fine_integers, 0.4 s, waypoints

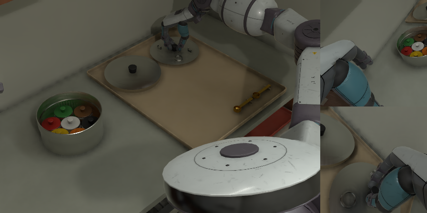R 740 -813 32, 0 0 -100, 100 8 0, 11, tips 22 41 153, 30 73 154, 6 71 154. L 806 6 264, 0 1 -100, -71 70 0, 119, tips 21 14 152, 30 -130 154, 6 -130 154. Base. Camera 23 497 1047, 38 -64 -66, -86 -51 0
73971,-81275,3216,-21280,-23100,-2,1115,2165,4079,15270,2997,7336,15415,610,7132,15392,80619,599,26384,-12077,28977,75,11900,2141,1351,15194,2991,-12959,15360,580,-13010,15448,0,0,0

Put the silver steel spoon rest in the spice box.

73977,-81295,6991,-21288,-23103,1,0,2364,5793,14771,2897,6139,15019,605,6534,15195,80597,623,26399,-12076,28975,71,11900,2141,1350,15194,2992,-12959,15360,580,-13010,15448,1,-16,-1
